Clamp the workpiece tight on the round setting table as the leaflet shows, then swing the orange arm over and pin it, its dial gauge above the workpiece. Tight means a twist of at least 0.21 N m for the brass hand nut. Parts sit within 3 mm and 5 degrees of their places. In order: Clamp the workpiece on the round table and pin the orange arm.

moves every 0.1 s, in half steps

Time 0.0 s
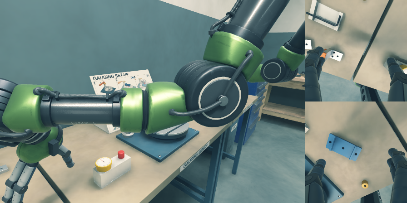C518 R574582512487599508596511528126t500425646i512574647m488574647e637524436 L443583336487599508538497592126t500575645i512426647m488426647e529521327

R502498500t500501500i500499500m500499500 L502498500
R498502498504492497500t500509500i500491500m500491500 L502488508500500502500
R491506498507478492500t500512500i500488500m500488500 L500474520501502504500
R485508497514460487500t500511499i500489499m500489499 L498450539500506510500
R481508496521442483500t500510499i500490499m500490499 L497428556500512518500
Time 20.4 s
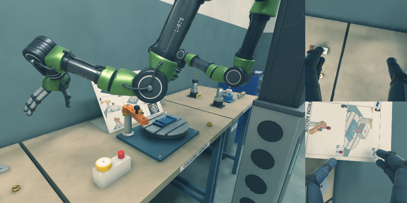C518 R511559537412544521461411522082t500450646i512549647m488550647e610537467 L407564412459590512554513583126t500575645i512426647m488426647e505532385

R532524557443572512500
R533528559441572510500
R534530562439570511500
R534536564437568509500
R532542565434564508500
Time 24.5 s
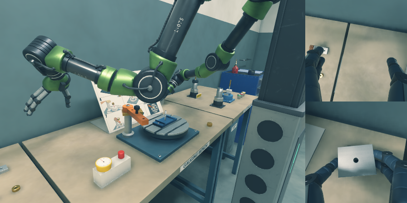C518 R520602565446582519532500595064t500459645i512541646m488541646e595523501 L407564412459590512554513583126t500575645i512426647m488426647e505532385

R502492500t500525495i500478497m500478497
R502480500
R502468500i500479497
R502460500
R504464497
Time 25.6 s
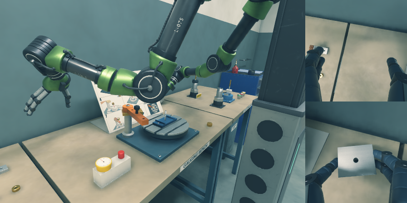C518 R521596565446582518532500595064t500459645i512540646m488540647e597525499 L407564412459590512554513583126t500575645i512426647m488426647e505532385

B483499500
B471498500
B461497500
B452497500
B444496500
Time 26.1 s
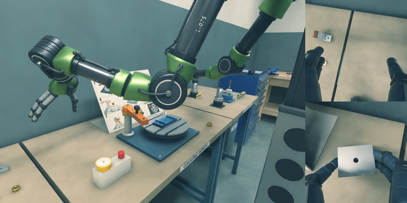C518 R535596551446582518532500595064t500459645i512540646m488540647e609525486 L422564397459590512554513583126t500575645i512426647m488426647e517532373

B439496500
B436496500
B436496500
B438496500
B442497500
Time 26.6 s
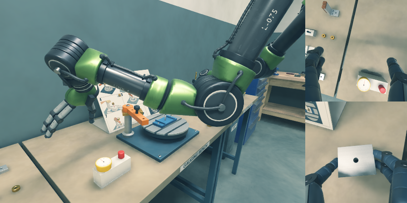C518 R557596529446582519532500595064t500459645i512540646m488540647e633525463 L444564375459590512554513583126t500575645i512426647m488426647e541532349

B447497500
B455497500
B465498500
B476499500
B488499500
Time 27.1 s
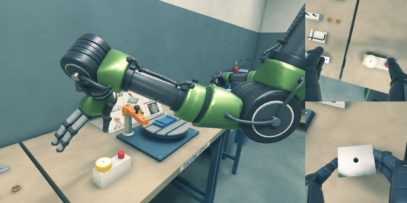C518 R574595512446582519532500595064t500459645i512540646m488540647e649524447 L461564359459590513554513583126t500575645i512426647m488426647e557532333

hold
hold
hold
hold
hold
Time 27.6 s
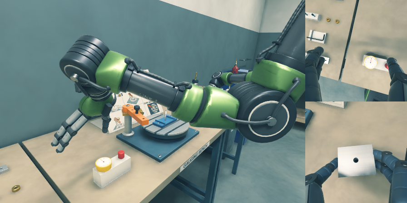C518 R573596513446582518532500595064t500459645i512540646m488540647e650525446 L460564360459590512554513583126t500575645i512426647m488426647e557532333

hold
hold
hold
hold
hold
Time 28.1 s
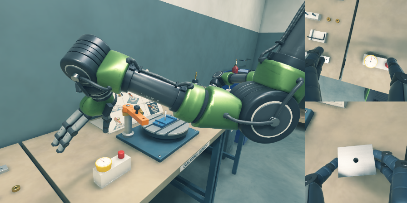C518 R573596513446582518532500595064t500459645i512540646m488540647e650525446 L460564359459590512554513583126t500575645i512426647m488426647e558532333

hold
hold
R501494494
R490488482
R476480464500504500500
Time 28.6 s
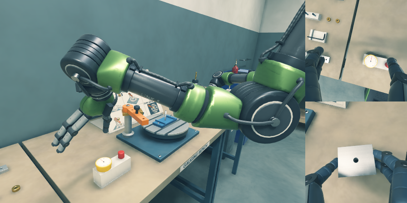C518 R572595511446582519532500595064t500459645i512540646m488540647e650525446 L460564359459590512554513583126t500575645i512426647m488426647e558532333

R459468441500508500500
R444458420500512500500
R435448403500516502500
R429444396500518502500
R428440392500518502500
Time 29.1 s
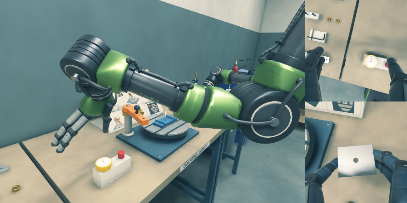C518 R560587494448582524542500591064t500459645i512540646m488540647e651531432 L460564359459590512554513583126t500575645i512426647m488426647e558532333

R426440393500518502500
R428440392500518502500
R429440394500518502500
R429440394498518502500
R426438393498518502500
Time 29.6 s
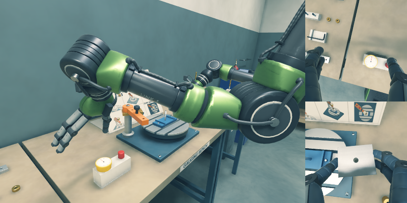C518 R546576475452582530552499585064t500459645i512540646m488540647e651534421 L460564359459590512554513583126t500575645i512426647m488426647e558532333

R426442393498518502500
R426446393500518502500
R425454395500518502500
R428464401500516502500
R439486423
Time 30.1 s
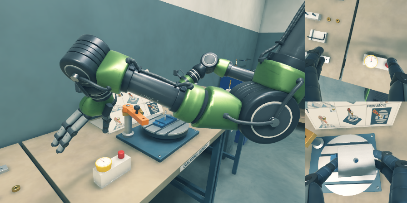C518 R530566454456582537563500577064t500459645i512540646m488540647e645533415 L460564359459590512554513583126t500575645i512426647m488426647e558532333

R456504446500506502500
R476510472
hold
R501500496
hold
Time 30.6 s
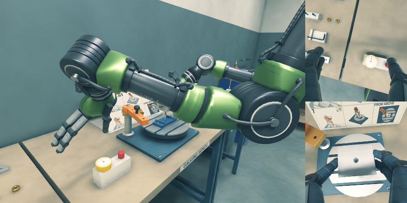C518 R524568447456582538565500576064t500459645i512540646m488540647e642532414 L460564359459590512554513583126t500575645i512426647m488426647e558532333

hold
hold
R500500500500502502500
R498504502503502504500
R500508502
R502512502
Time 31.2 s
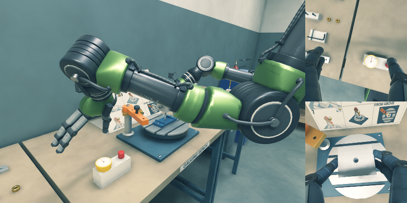C518 R523568447456581539566500575064t500459645i512540646m488540647e642532414 L460564359459590512554513583126t500575645i512426647m488426647e558532333

R504514499
R504516499
hold
R504504499
hold
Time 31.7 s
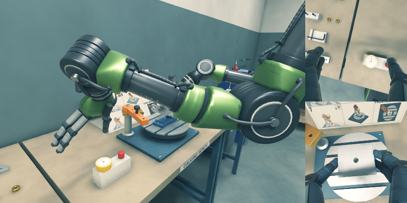C518 R523572447456581539566500575064t500459645i512540646m488540647e642532414 L460564359459590512554513583126t500575645i512426647m488426647e558532333

hold
hold
R502512500
R502530500500502500500
R502542500
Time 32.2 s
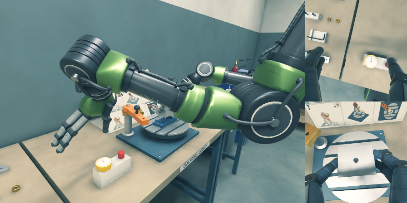C518 R523575447456581539566500575064t500459645i512540646m488540647e642532414 L460564359459590512554513583126t500575645i512426647m488426647e558532333

R504542499
R504536499
R504530499
R504518499
hold
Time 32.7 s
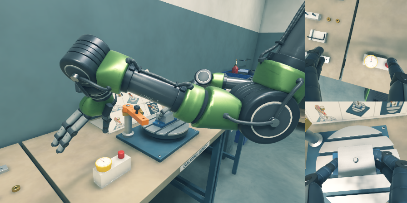C518 R523582447456581540567500575064t500459645i512540646m488540647e642532414 L460564359459590512554513583126t500575645i512426647m488426647e558532333

hold
hold
R502498500t500513499i500489499m500489499
Rt500501500i500500501m500499500
R502496500500500500500t500499500i500501500m500501500
R504492499t500498500i500502500m500503500
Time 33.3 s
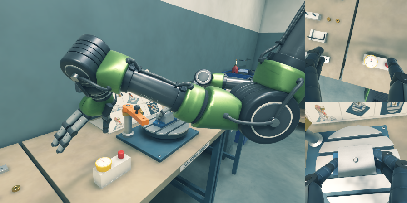C518 R523582447456581540567500575067t500458645i512542647m488542647e642532414 L460564359459590512554513583126t500575645i512426647m488426647e558532333

R504478499t500497500i500503500m500503500
R504460499t500492500i500508500m500508500
R509444502t500492500m500507500
R518436506500500498500
R547444521494504493500t500498500
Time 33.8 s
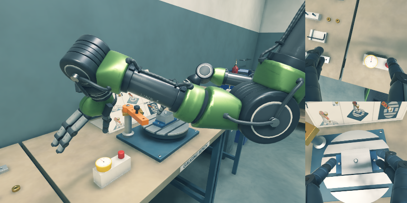C518 R524575447456581539566499575083t500449645i512550647m488550647e643532414 L460564359459590512554513583126t500575645i512426647m488426647e558532333

R577458535487508488500
R602478546482510481500
R615496551479512478500
R620508554479514476500
R622518556477514476500
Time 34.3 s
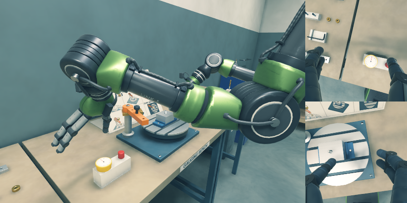C518 R543570456469589532571500570084t500449645i512550647m488550647e651535415 L460564359459590512554513583126t500575645i512426647m488426647e558532333

R622526554477514476500
R620532554477514476500
R617538553477514476500
R617544553477514476500
R613552552476514474500
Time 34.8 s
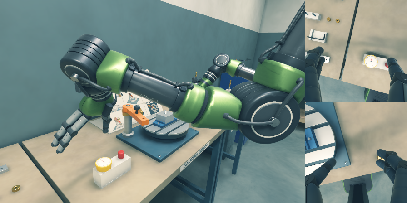C518 R565576466484597520577499564084t500449645i512550647m488550647e657536416 L460564359459590512554513583126t500575645i512426647m488426647e558532333

R606562549479512476500
R593574542479512478500
R577582535481510479500
R552576524487508484500
R532564514492506489500
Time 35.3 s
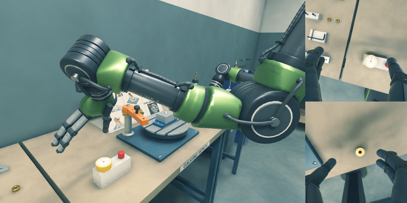C518 R585592475502600504582496557084t500449645i512550647m488550647e658535420 L460564359459590512554513583126t500575645i512426647m488426647e557532333

R517542505
hold
hold
hold
hold
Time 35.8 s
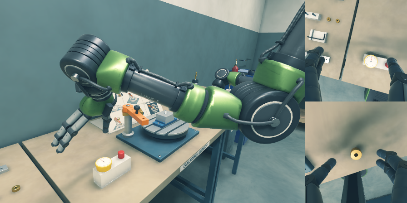C518 R587598476505600503583495556084t500449645i512550647m488550647e658535420 L460564359459590512554513583126t500575645i512426647m488426647e558532333

R500516502t500505501i500497500m500496500
R500534502t500513501i500489500m500488500
R500542502t500512500i500489500
R502538500t500511500i500489500m500488500
R502524500t500511500i500488500m500488500
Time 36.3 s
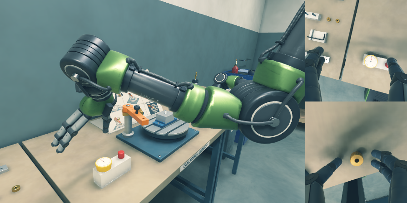C518 R587604476505600503583495556061t500461646i512540647m488539647e657535421 L460564359459590512554513583126t500575645i512426647m488426647e558532333

Rt500505500i500489500m500494500
Rt500506500i500495500m500495500
Rt500503499i500499499
Rt500508498i500496499m500494499
Rt500512497i500491498m500491498
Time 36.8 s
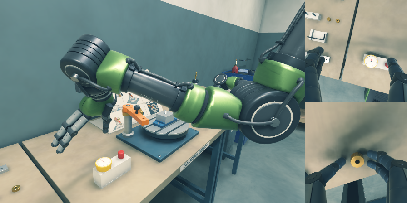C518 R587605476504600503583495556040t500472645i512529646m488528646e657535421 L460564359459590512554513583126t500575645i512426647m488426647e558532333

Rt500517496i500487498m500487497
Rt500520493i500483495m500483495
Rt500518494i500485496m500485496
Rt500515495i500487496m500485496
R502486500i500487496
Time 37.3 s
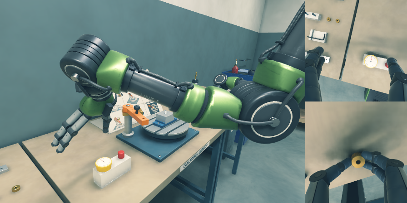C518 R587605476505600503583495556018t500484642i512519645m488519645e657535421 L460564359459590512554513583126t500575645i512426647m488426647e558532333

R500466498t500515494i500486496m500484495
R489440494500496500500
R472416485500492500500
R450402476500490500500
R430400468500488500500
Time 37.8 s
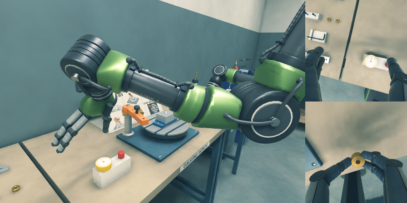C518 R582591474504600503580495559018t500484642i512519645m488519645e656535421 L460564359459590512554513583126t500575645i512426647m488426647e558532333

R414408459500488500500
R401418455500488500500
R394428451498488500500
R389438448498488500500
R386446446498486500500
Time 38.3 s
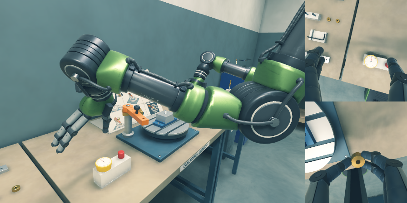C518 R562577465504600503575494565018t500484642i512518645m488519645e644531425 L460564359459590512554513583126t500575645i512426647m488426647e558532333

R384452445500486502500
R382458445500486502500
R380464446500488502500
R380472446498488502500
R385482447498488502500
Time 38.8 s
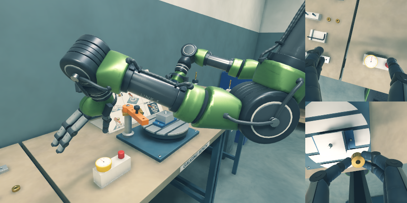C518 R535569453504600504568495573018t500484642i512518645m488519645e625522427 L460564359459590512554513583126t500575645i512426647m488426647e558532333

R400498454500490502500
R427514466
R457520478500496502500
R481514490
hold
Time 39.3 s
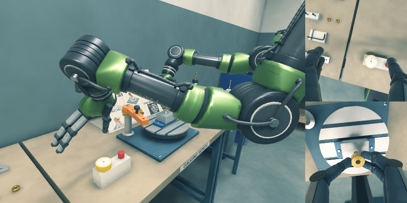C518 R522571447504600504565495576018t500484642i512518645m488519645e613513427 L460564359459590512554513583126t500575645i512426647m488426647e558532333

hold
hold
hold
R502500498502500498500
R500502498503500493500
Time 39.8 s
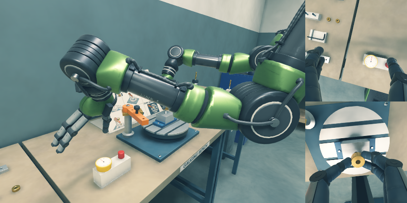C518 R522572447504600504565494576018t500484642i512518645m488519645e613513427 L460564359459590512554513583126t500575645i512426647m488426647e558532333

R500506498
R502510498503500495500
R504512499
R504512499
R504514499
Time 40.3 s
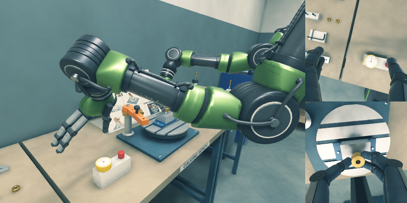C518 R522574447507600506565491576018t500484642i512518645m488519645e611511427 L460564359459590512554513583126t500575645i512426647m488426647e558532333

R502514500500504500500
R502510500500520500500
R502504502500540500500
R502500502500564502500
R500500502500582502500
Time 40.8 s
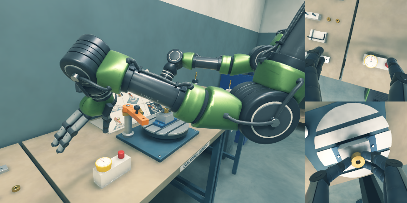C518 R522576447508600504581491557017t500484642i512518645m488519645e612513426 L460564359459590512554513583126t500575645i512426647m488426647e558532333

R500500502500590502500
R500500502500592502500
R502500502500584502500
R502500502500572502500
R502500500500548502500
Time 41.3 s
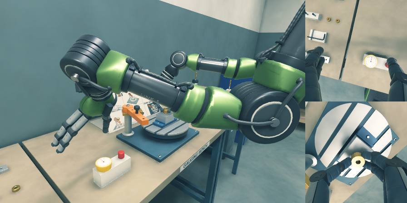C518 R521576448509600499599491506017t500484642i512518645m488519645e617517423 L460564359459590512554513583126t500575645i512426647m488426647e558532333

R502500500
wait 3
R502500500500500500500
hold
R502500500500498500500t500508498i500493498m500492498
R502500500500494500500t500499500i500499500m500499500
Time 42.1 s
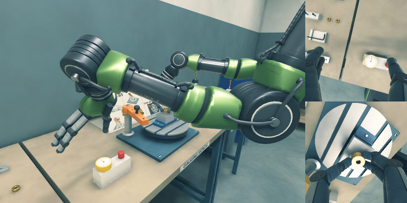C518 R521576448508600498600492495017t500484642i512519645m488519645e617518422 L460564359459590512554513583126t500575645i512426647m488426647e558532333

R502498500500488498500t500498500i500501500m500501500
R502494500499484494500t500497500i500502500m500502500
R504492499500466492500i500502500m500502500
R504490497504436491500
R505490497504402491500
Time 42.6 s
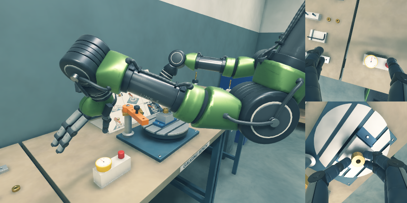C518 R521575448512599501598488513024t500481643i512522646m488522646e615515423 L460564359459590512554513583126t500575645i512426647m488426647e558532333

R505492495506376491500
R505492497505360493500
R505494495502352498500
R505496497500348498500
R507496496498348500500
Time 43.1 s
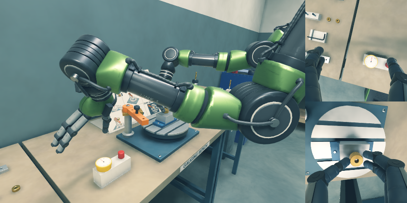C518 R522574448509598517545481587026t500480643i512522646m488522646e607508426 L460564359459590512554513583126t500575645i512426647m488426647e558532333

R508496498498348500500t500501499
R508496498498350498500
R508498500498350498500t500502499
R508496500498350498500t500503499
R509496502498350498500
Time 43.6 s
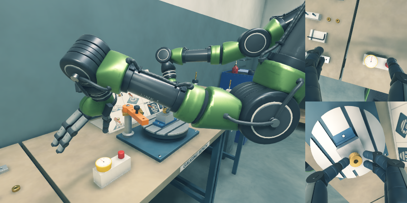C518 R522574447489598515444482581027t500479643i512522646m488522646e599498428 L460564359459590512554513583126t500575645i512426647m488426647e558532333

R509496504500348498500
R508496507500348498500t500504499
R506496507502348500500
R505496505502348500500t500505499
R503498505502348500500
